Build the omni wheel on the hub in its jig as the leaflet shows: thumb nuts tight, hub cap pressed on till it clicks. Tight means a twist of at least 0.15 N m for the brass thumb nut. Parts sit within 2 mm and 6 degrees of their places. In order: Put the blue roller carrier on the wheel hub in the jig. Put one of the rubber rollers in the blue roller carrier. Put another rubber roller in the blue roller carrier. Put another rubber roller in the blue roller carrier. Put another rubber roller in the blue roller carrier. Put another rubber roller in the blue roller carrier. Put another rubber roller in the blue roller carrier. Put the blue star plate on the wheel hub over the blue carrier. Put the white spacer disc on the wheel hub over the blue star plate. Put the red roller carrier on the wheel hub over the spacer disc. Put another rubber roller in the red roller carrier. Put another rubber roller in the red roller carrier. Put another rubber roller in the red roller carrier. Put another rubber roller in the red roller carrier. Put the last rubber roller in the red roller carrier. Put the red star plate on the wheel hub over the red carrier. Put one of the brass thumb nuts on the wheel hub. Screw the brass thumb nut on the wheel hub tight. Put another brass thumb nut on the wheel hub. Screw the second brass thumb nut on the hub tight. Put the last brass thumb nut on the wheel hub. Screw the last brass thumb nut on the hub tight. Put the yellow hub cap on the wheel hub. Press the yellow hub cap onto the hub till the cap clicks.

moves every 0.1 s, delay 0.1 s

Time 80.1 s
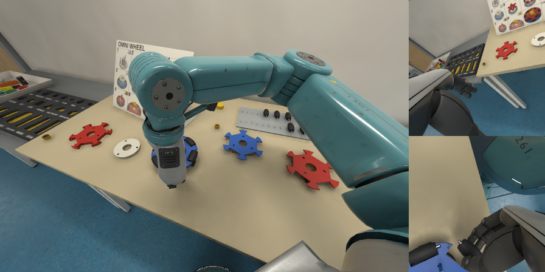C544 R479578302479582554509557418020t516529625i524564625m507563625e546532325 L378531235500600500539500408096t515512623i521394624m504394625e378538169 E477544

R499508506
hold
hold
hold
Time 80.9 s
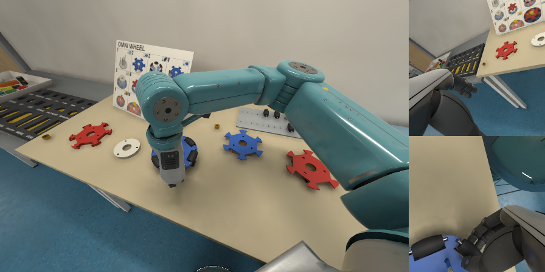C544 R477584305478581554511557419020t516529625i524564625m507563625e546536326 L378531235500600500539500408096t515512623i521394624m504394625e378538169 E477544

R501502501
R501501500500500498500
R500502499501500493500
R498503499503500488500
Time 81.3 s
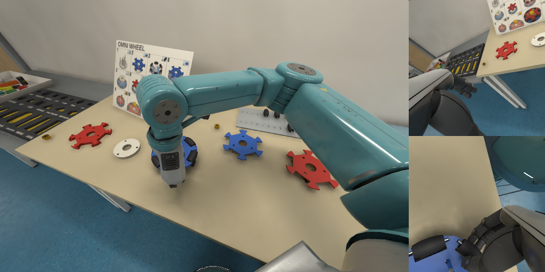C544 R477585305480581554512557419020t516529625i524564625m507563625e545537326 L378531235500600500539500408096t515512623i521394624m504394625e378538169 E477544

R497505500502500491500
R498505500501500496500
R500504500
hold
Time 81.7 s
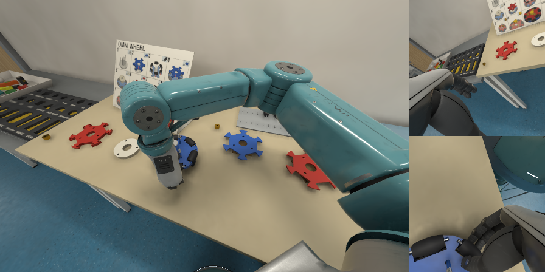C544 R477587305488582556518558420020t516529625i524564625m507563625e539536324 L378531235500600500539500408096t515512623i521394624m504394625e378538169 E477544

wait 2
R500499500t500504499m500498499
R500499499t500501500i500499500m500499500
R500498499t500499500i500501500m500501500
R500498498t500499500i500502500
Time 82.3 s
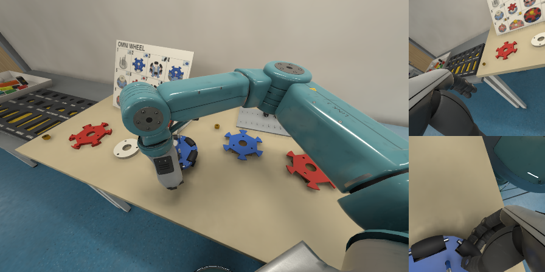C544 R477587305488582556518558420021t516528625i524564625m507564626e539536324 L378531235500600500539500408096t515512623i521394624m504394625e378538169 E477544

R501495496t500498500i500503500m500502500
R502491494t500498500i500503500m500503500
R502486491t500494500i500506500m500507500
R502482488499501500500t500490500i500511500m500511500
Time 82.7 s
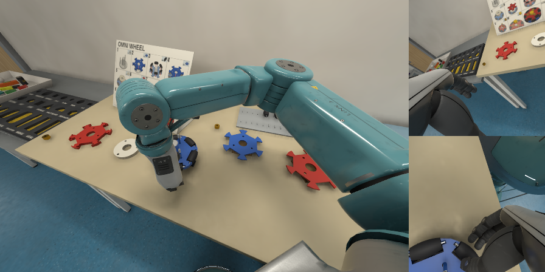C544 R477585303488582556518558420025t515527625i524567625m507566626e539535324 L378531235500600500539500408096t515512623i521394624m504394625e378538169 E477544

R502473485495505499500t500486500i500515500m500515500
R501465487491510499500t500483500i500517500m500517500e498484497
R493465509486515499500t500482500i500517500m500518500e501488498
R485471535482519499500t500482500i500517500m499518500e503497500
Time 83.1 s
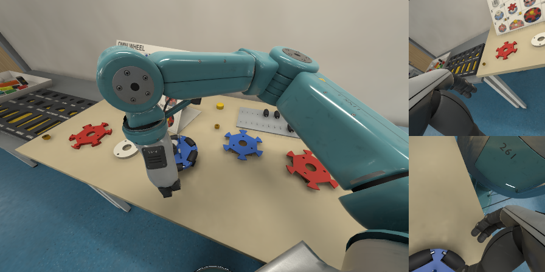C544 R478572298494586550511550414060t515510625i524585626m507584626e538530323 L378531235500600500539500408096t515512623i521394624m504394625e378538169 E477544

R482479551481520500500t500482498i499516499m499518499e498503500
R482486554483519501500t500487498i499512499m500513500e493505499
R485490547487515502500e489503498
R488493537491510502500m500503500e486500497
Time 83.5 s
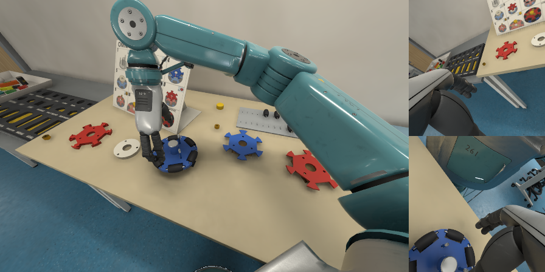C544 R471564317504597526485526405096t515490624i524605625m506605626e537530323 L378531235500600500539500408096t515512623i521394624m504394625e378538168 E477544

R493496521496505501500
R497498508
R500500501
hold
